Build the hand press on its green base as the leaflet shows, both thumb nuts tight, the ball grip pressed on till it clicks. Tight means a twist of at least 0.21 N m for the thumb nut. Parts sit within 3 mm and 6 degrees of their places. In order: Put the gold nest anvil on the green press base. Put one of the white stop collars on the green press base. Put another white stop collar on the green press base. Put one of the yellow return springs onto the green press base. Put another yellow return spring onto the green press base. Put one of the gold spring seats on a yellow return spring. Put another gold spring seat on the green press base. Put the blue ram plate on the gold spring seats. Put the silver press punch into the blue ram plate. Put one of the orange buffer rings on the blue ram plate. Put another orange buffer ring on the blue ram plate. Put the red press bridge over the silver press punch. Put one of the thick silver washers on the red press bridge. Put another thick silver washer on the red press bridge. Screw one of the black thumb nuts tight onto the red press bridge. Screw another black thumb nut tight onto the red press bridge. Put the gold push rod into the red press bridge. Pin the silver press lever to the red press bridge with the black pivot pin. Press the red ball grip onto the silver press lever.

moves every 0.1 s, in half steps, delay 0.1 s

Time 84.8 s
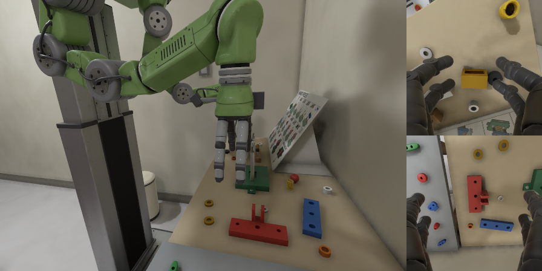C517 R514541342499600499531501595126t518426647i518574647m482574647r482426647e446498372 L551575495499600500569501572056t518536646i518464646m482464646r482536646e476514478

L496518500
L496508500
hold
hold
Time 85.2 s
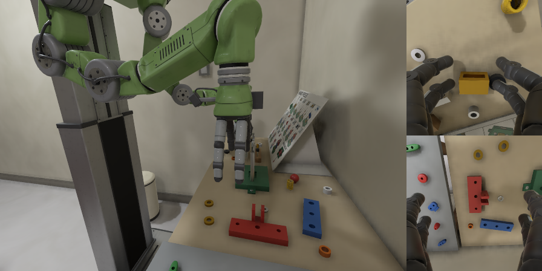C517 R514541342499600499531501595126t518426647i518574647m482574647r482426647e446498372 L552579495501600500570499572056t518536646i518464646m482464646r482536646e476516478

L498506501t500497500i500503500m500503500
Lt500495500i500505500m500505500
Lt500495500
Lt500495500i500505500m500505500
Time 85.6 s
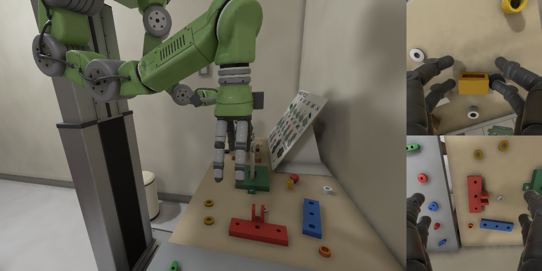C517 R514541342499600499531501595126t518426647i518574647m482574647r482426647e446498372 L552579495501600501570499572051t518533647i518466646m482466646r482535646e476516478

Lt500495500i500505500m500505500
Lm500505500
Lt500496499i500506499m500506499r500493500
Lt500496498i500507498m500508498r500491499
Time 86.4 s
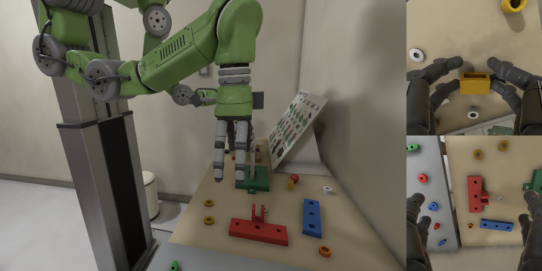C517 R514541342499600499531501595126t518426647i518574647m482574647r482426647e446498372 L552579495501600501570499572029t518523645i518479645m482473646r482531645e476516478

Lt500506502i500493502m500500501r500495502
Lt500507502
L494504501r500495502
L488506504r500495501
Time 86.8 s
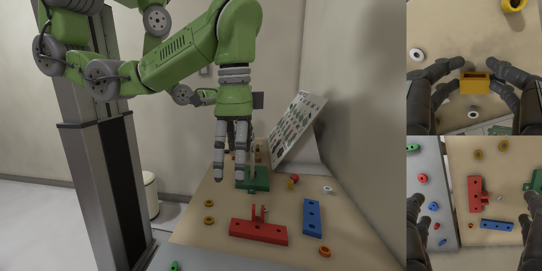C517 R514541342499600499531501595126t518426647i518574647m482574647r482426647e446498372 L552579495502600500570499572031t518524646i518477646m482472647r482529646e476516478

L481506507m500502499r500495501
L475506513i500499500m500504499
L472506516r500497500
L477502516m500505499
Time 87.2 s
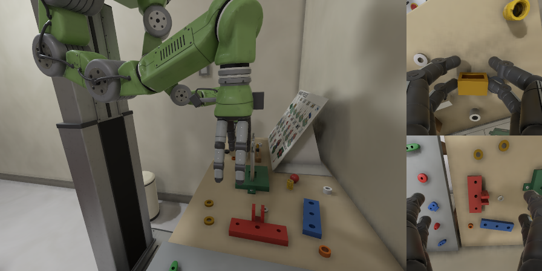C517 R514541342499600499531501595126t518426647i518574647m482574647r482426647e446498372 L549580496501600500570499572036t518526647i518474647m482470647r482527648e474516478

L481500512t500503500i500498500m500504499r500498499
Lt500508500i500492500m500498499r500505499
Lt500508500m500496499r500506499
Lm500495499r500506499
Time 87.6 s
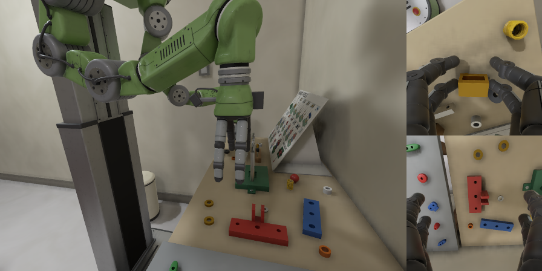C517 R514541342499600499531501595126t518426647i518574647m482574647r482426647e446498372 L546580498501600500570500572042t518529647i518472647m482470647r482529648e471516478

L498498501
Lm500498500
hold
L496504502
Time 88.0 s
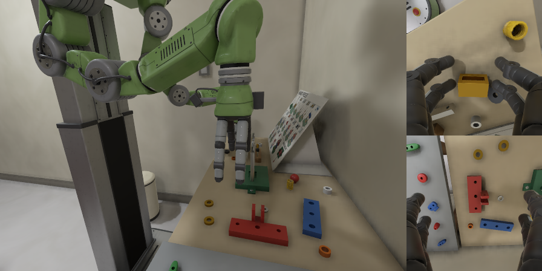C517 R514541342499600499531501595126t518426647i518574647m482574647r482426647e446498372 L546580499500600500570500572052t518534647i518466647m482466646r482534647e471516478

L496508502
L498508501
L500506500
hold
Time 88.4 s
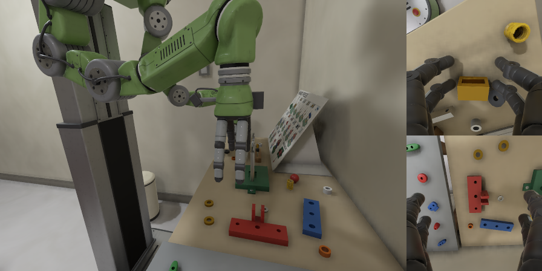C517 R514541342499600499531501595126t518426647i518574647m482574647r482426647e446498372 L546581499500600500570500572053t518534647i518466647m482466646r482534647e471517478

hold
hold
Lt500494500i500506500m500505501r500494500
Lt500490500i500510500m500510501r500489500
Lt500495499i500508499m500507499r500492499
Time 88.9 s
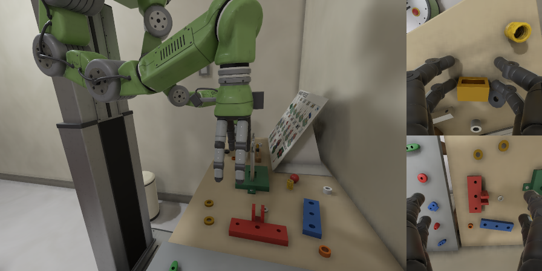C517 R514541342499600499531501595126t518426647i518574647m482574647r482426647e446498372 L546582499500600500570500572047t518531647i518468647m482468647r482532647e471517478

Lt500499500i500501500m500501500r500499500
Lt500499500i500501500m500502499r500499500
Lt500490498i500512497m500514497r500487497
Lt500482495i500523492m500525492r500475492
Lt500480493i500528489m500532488r500469488
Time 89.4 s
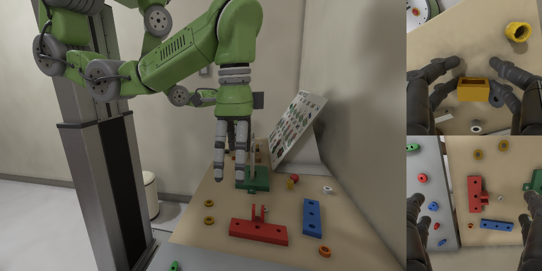C517 R514541342499600499531501595126t518426647i518574647m482574647r482426647e446498372 L546582499500600500570500572026t518522645i518480645m482472647r482527647e471517478

Lt500490496i500515494m500527490r500474490
Lt500513504i500483506m500504500r500497500
Li500479508m500505500
Lt500512504m500506500r500496500
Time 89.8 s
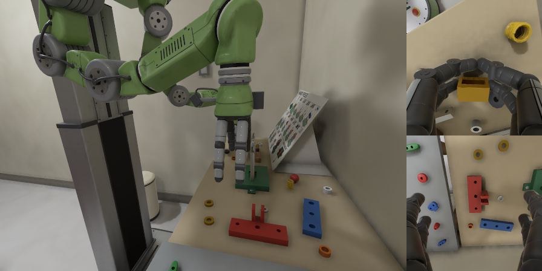C517 R514541342499600499531501595126t518426647i518574647m482574647r482426647e446498372 L546582499500600500570500572002t518512642i518494640m482472646r482527646e471517478

Lm500508500r500495500
Lm500509499r500494499
Lm500510498r500493499
Lm500510498r500492499
Lm500511497
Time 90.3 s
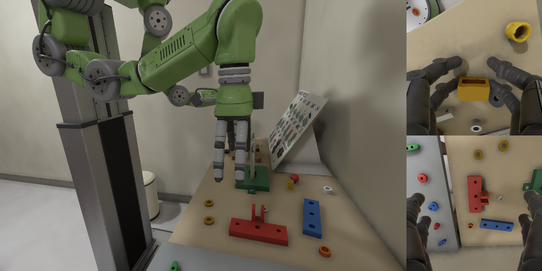C517 R514541342499600499531501595126t518426647i518574647m482574647r482426647e446498372 L546582499500600500570500572032t518524646i518476646m482472648r482528648e471517478

L498496501501502502500m500512497r500491498
L496486500504504503500r500490498
L494480501508508507500m500513497r500489497
L495476503513514512500
L496480500520520517500m500514496r500488496
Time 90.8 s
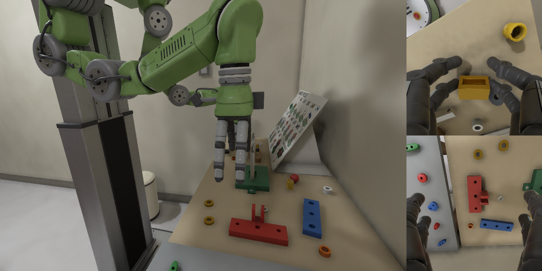C517 R514541342499600499531501595126t518426647i518574647m482574647r482426647e446498372 L545580499498600503572499570032t518524646i518476646m482472648r482528648e472516478

L497484499530528523500m500515496r500487496
L496488497536532527500r500486496
L498490496540534527500r500485496
L497492495541534524500m500516495
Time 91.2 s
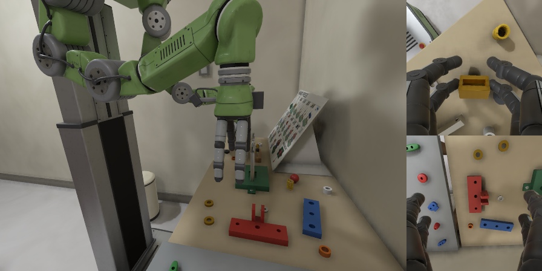C517 R514541342499600499531501595126t518426647i518574647m482574647r482426647e446498372 L544577500485596523583499555032t518524646i518476646m482473647r482528647e477513476

L497492495545536522500m500517495r500484495
L496494496546536520500r500483495
L496496496546536515500m500517495
L495496494547534512500m500518494r500482494
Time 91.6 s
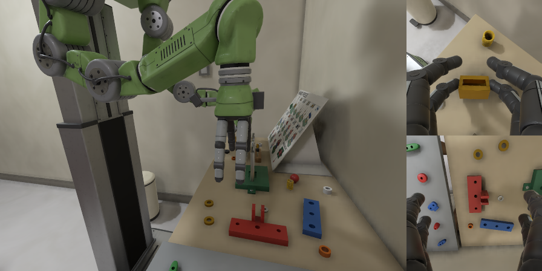C517 R514541342499600499531501595126t518426647i518574647m482574647r482426647e446498372 L544575500480581556595500532032t518524646i518476646m482473647r482528647e480512472

L492498493549534509500r500481494
L490500494547534505500m500519494
L488502495546534502500r500480494
L490500494538530501500m500520493
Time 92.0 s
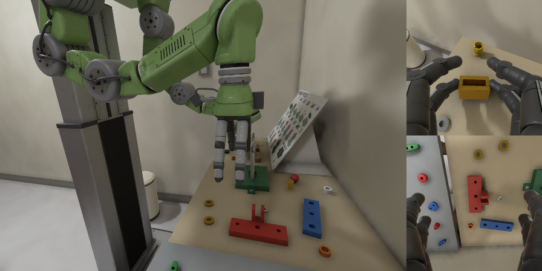C517 R514541342499600499531501595126t518426647i518574647m482574647r482426647e446498372 L544574499493555583600500508032t518524646i518476646m482473647r482528647e478514468

L491500496531522500500m500521493r500479493
L495500498520514499500r500478493
Lm500521493
Lm500522493r500477493
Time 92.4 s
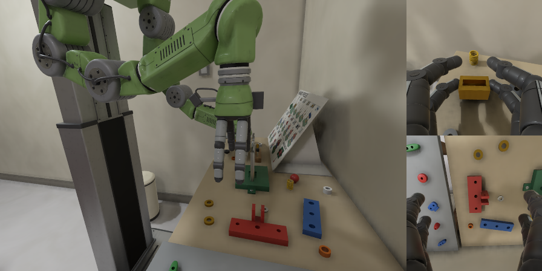C517 R514541342499600499531501595126t518426647i518574647m482574647r482426647e446498372 L543574498508535593600500492032t518524646i518476646m482473647r482528647e474516467

Lr500476493
Lm500523492
L498500501r500475492
L497504499m500524492
L497508499r500474492
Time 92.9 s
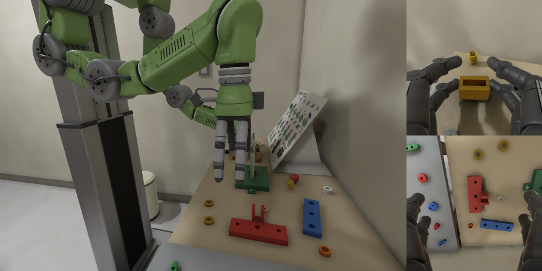C517 R514541342499600499531501595126t518426647i518574647m482574647r482426647e446498372 L543574498508535593600500491032t518524646i518476646m482473647r482528647e474517467

L498510501r500473491
L498508501t500507500i500493500m500518493r500480492
Lt500511500i500489500m500513494r500485494
Lm500511494r500487494
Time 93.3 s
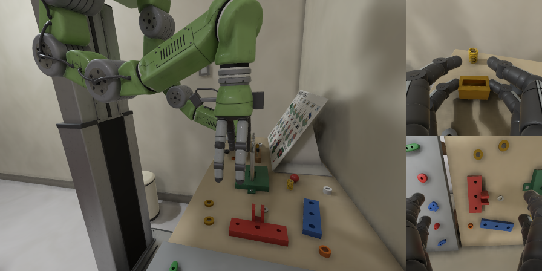C517 R514541342499600499531501595126t518426647i518574647m482574647r482426647e446498372 L543576498508534594600500491039t518527646i518473646m482473647r482527647e475517466

Lm500511495r500489495
Lm500510496r500490496
Lm500509497r500492497
Lm500507498r500493498
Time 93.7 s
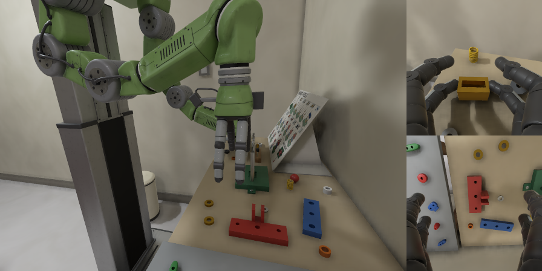C517 R514541342499600499531501595126t518426647i518574647m482574647r482426647e446498372 L542576498508535593600500491053t518535646i518465646m482472644r482527645e475517466

Lm500506499r500494499
L500486500494498501500m500505500r500496500
L500466500485492501500m500504500r500497500
L502458504473476500500m500503500r500498500
L504470507461456497500m500501500r500499500
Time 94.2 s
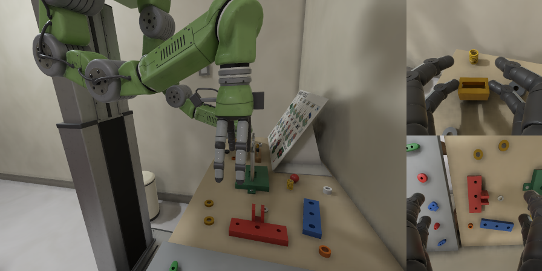C517 R514541342499600499531501595126t518426647i518574647m482574647r482426647e446498372 L543573498505541591600500495053t518535646i518465646m482472645r482528645e474516467

L507484510454442494500m500495501r500505501
L507492510453436490500m500492501r500508501
L505494511454434485500t500496500i500505500m500499501r500501501
L500496509456434480500r500499501
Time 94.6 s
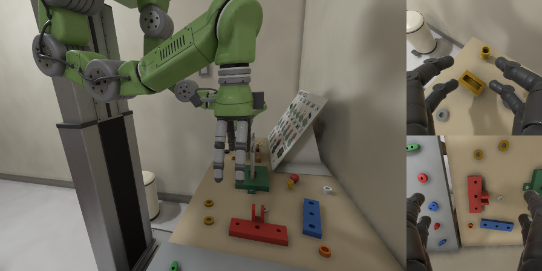C517 R514541342499600499531501595126t518426647i518574647m482574647r482426647e446498372 L543570499475568569594500535053t518535646i518465646m482468646r482531646e483511469

L497496508458436474500t500496500
L495498507462436470500i500504500m500504500r500496500
L494500505467436465500t500492499i500512498m500512498r500487497e483508529
L495502503470434462500t500499500i500502500m500501500r500497500e467516523
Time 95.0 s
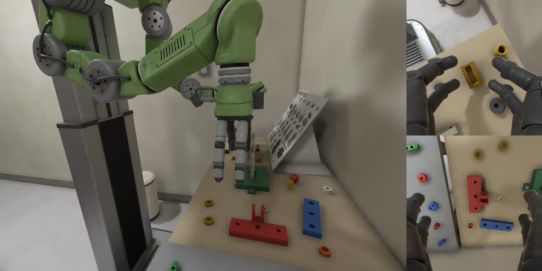C517 R514541342499600499531501595126t518426647i518574647m482574647r482426647e446498372 L542571500467589532568499573043t518530646i518471646m482472646r482528646e487509475

L496502500475436459500i500498501m500497501r500503501
L494504496480436456500i500495501
L494502496486442460500
L496502496490452467500r500502500
